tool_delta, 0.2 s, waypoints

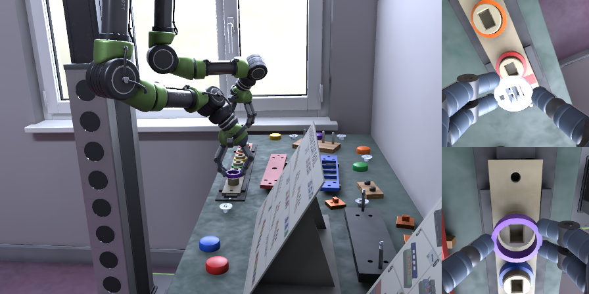R 17 494 1349, -3 100 0, -100 -3 6, 39, tips 0 -28 145, 12 28 146, -12 28 146. L 61 438 1722, 0 100 0, -80 0 60, 29, tips 0 23 145, 12 -22 146, -12 -23 146. Base. Camera 557, -1 29 96, 100 5 0

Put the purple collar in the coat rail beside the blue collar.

R500500500500500500485t500513497i500490498m500490497 L500500500500500500485t500490498i500506498m500507498 B500500500
